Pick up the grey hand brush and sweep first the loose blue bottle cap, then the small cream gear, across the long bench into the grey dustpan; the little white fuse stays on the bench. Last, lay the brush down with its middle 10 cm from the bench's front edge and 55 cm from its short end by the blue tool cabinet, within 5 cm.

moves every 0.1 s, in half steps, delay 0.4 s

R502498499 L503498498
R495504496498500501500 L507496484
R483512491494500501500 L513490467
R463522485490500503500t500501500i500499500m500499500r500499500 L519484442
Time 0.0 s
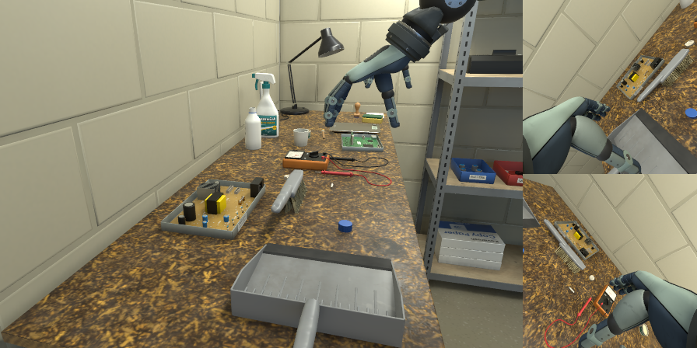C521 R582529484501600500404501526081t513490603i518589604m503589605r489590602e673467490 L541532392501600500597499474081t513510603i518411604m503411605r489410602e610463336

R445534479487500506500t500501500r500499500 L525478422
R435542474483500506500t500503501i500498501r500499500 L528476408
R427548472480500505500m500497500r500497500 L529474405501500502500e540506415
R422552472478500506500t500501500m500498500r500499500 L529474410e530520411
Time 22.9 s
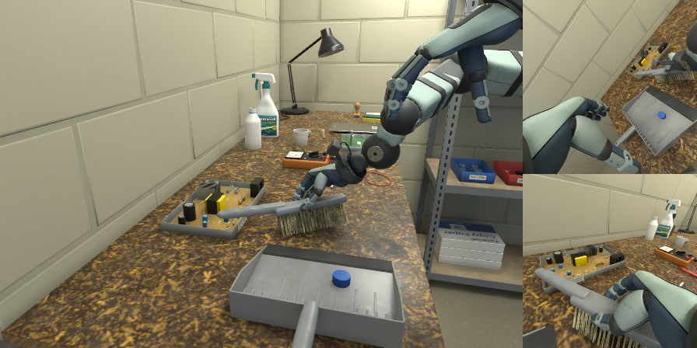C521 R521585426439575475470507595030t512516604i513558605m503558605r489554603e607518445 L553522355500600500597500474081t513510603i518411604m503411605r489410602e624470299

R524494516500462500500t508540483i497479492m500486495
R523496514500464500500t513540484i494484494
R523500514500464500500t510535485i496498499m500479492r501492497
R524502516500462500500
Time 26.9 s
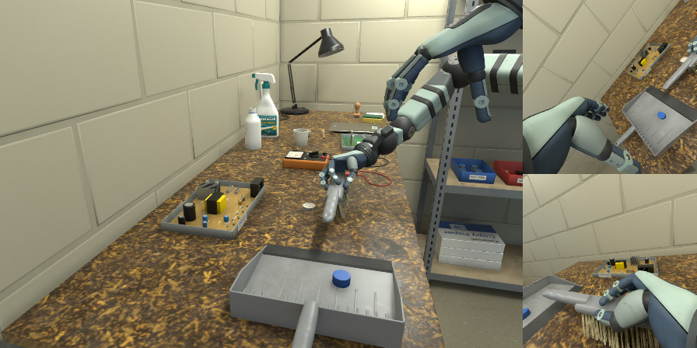C521 R546581445474545415404494526017t511523604i518539601m501564607r487556602e635522502 L553522356500600500597500474081t513510603i518411604m503411605r489410602e624470299

R503500501t505536482i500499499r502494498
Rt505537482i499497499m505470487
Rm504469487
Rt504529489i500498500m501478493r501496499
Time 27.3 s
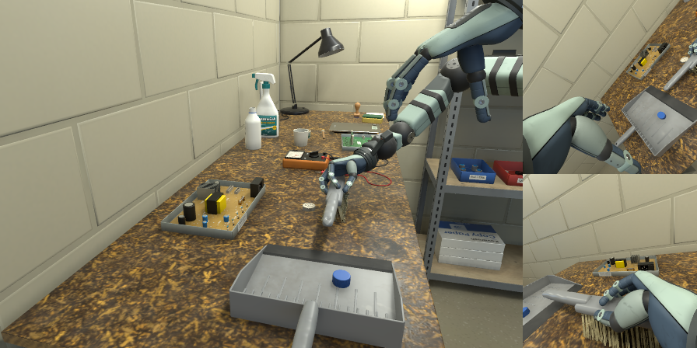C521 R546584445474545414404494526016t511523604i517539601m499564607r487556602e635525501 L553522355500600500597500474081t513510603i518411604m503411605r489410602e624470299

Rt502511497i501500500m499491498r500498500
Rt501500500i500501500m501500500r500501500
Ri500502500m501501500
Rt500500499m500501500
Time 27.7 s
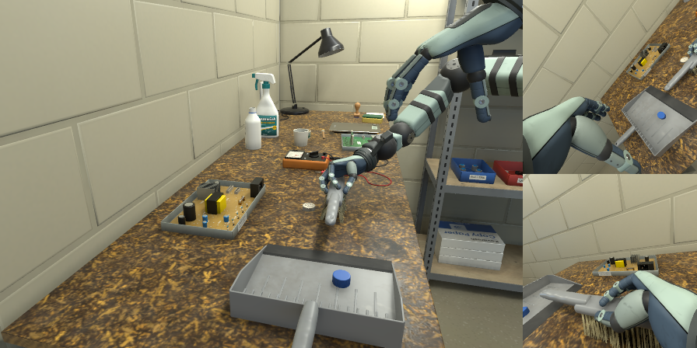C521 R546584445474545414404494526016t510522604i517538601m502564607r488556602e635525501 L553522355500600500597500474081t513510603i518411604m503411605r489410602e624470299

Rt500500499i500503500r500501500
Rt500498499i500504500m500502499r500503500
Rt501495500i501512503m501505499r500508500
Rt502491500i501519504m502507498r501510500
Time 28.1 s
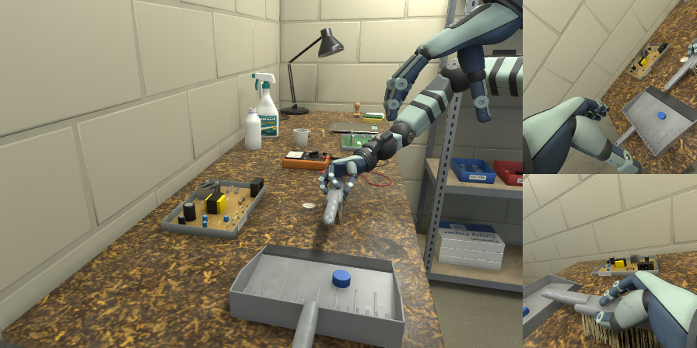C521 R546584445474545414404494526020t511520605i517540601m501566608r487557602e635525501 L553522355500600500597500474081t513510603i518411604m503411605r489410602e624470299

Rt502491501i500522504m502507499r502512500
Rt501491500i500521502m501507499r502511500
Rt500493500i499514500
Rt500496500i500508500m501502500r501503500
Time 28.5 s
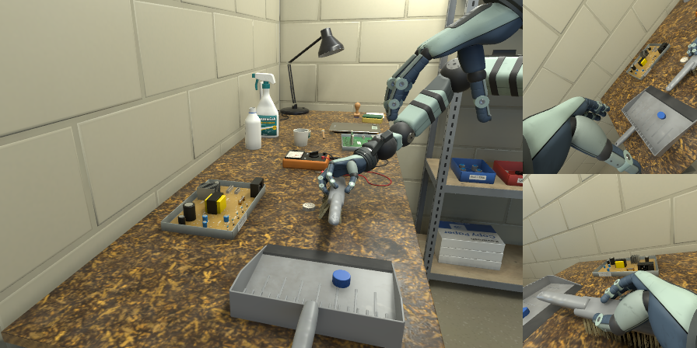C521 R546584445474544414404494526029t511517604i518548603m501570607r487563602e635525502 L553522355500600500597500474081t513510603i518411604m503411605r489410602e624470299

Rm501499500r501499500
Rm501498500
R502498499507500500500m500497500r500499500
R501498497515500498500m500497500
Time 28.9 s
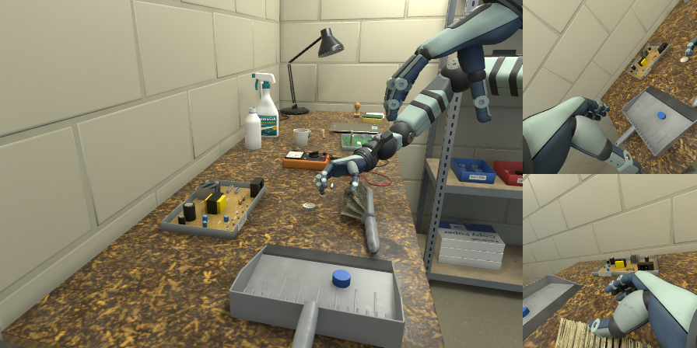C521 R546584445474545414404494526055t512507604i518571605m503577605r489575602e635525502 L553522355500600500597500474081t513510603i518411604m503411605r489410602e624470299

R501496497525500494500
R500496496531502493500
R500496496533502492500
R501498495533500492500
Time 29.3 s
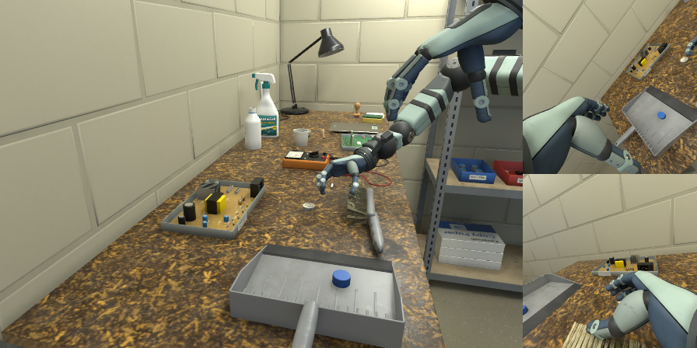C521 R546584445475549417404493525056t512505604i518573605m504574606r489574602e634523501 L553522356500600500597500474081t513510603i518411604m503411605r489410602e624470299

R501498495534500491500e485460479
R500496496534502491500
R500496496534502491500
R500498496533502489500
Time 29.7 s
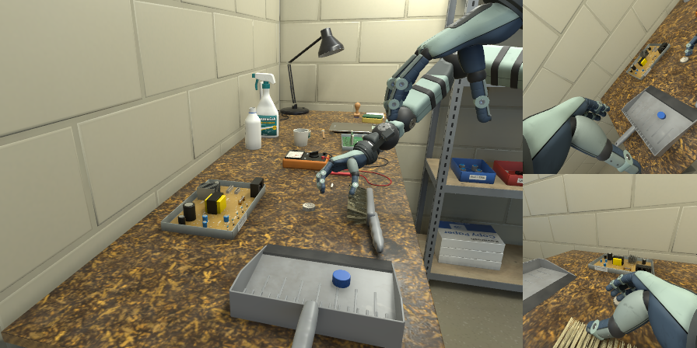C521 R545584445477566428403493525055t512505604i518573605m504573606r489574602e633516499 L553522355500600500597500474081t513510603i518411604m503411605r489410602e624470299

R500498496533502489500
R500498496533502489500
R500498496533502489500
R500498496533504489500
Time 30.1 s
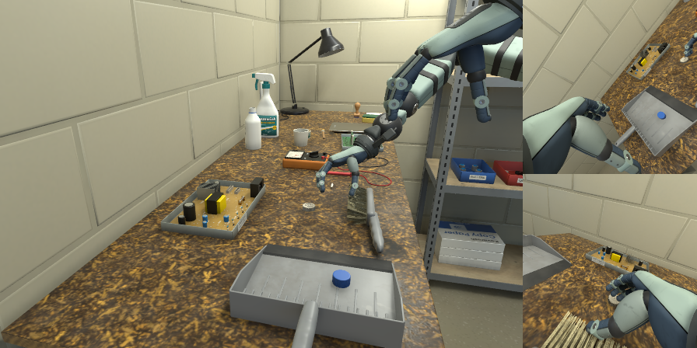C521 R545585444483585450403494524055t512505604i518573605m504573606r489574602e628504492 L553522355500600500597500474081t513510603i518411604m503411605r489410602e623470299

R500498493532504488500
R500498493532504488500
R500498496530504489500
R501498497527502491500
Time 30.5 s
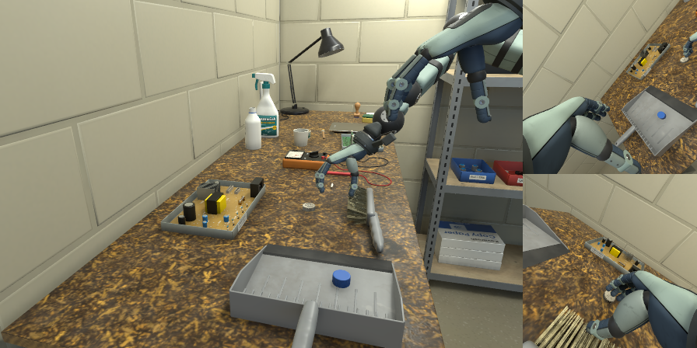C521 R545585444489595470403496524055t512505604i518573605m504573606r489574602e624498484 L553522355500600500597500474081t513510603i518411604m503411605r489410602e623470299

R501500497519502493500
R502500499511502495500
hold
R504500502502500499500
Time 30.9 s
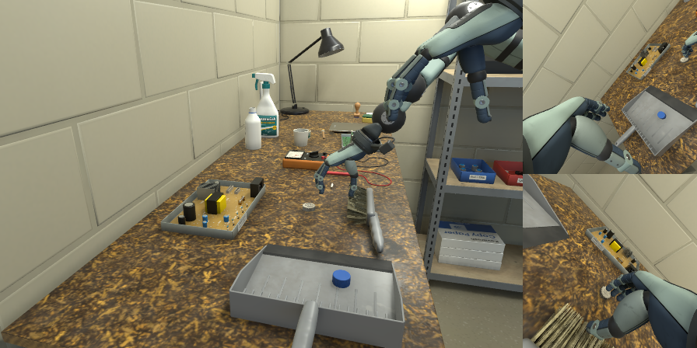C521 R545585444497600495403499526055t512505604i518573605m504573606r489574602e618493467 L553522355500600500597500474081t513510603i518411604m503411605r489410602e623470299

hold
hold
R503474498
R509452492499500503500t500502500i500499500m500498500r500498500
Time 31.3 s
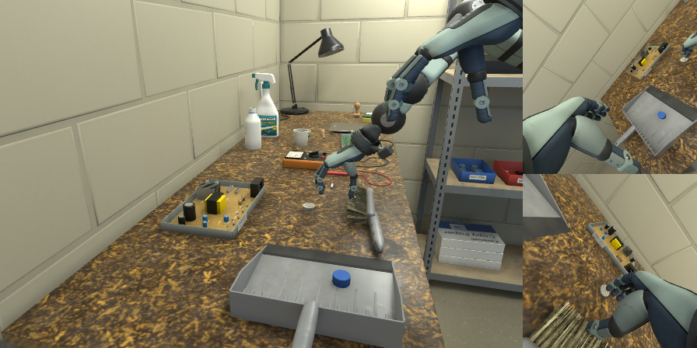C521 R545585444500600500404500527055t512505604i518573605m504573606r489574602e616493464 L553522355500600500597500474081t513510603i518411604m503411605r489410602e624470299

R528456469496498509500t500504500i500498500
R547476446495498515500t501514499i499493500m500496499r500495500
R559496431494498520500t500502500i500498500m500497500r500498500
R560512426494496520500t500502500i500496500m500495500r500496500
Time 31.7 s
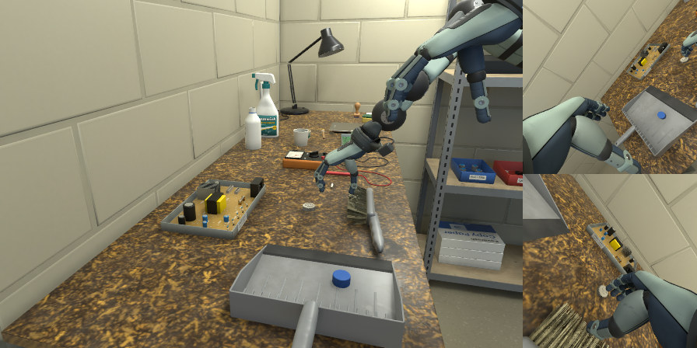C521 R545582444500600500404500527055t512506604i518573605m504573606r489574602e617492463 L553522355500600500597500474081t513510603i518411604m503411605r489410602e624470299

R557518428493496519500t500505500i500496500m500497500r500497500
R550516439493498516500t501515498i500492499m500496499r500496500e485512464
R539510456496500512500t500501500i500498500m500498500r500498500
R527508472498500508500t500496500
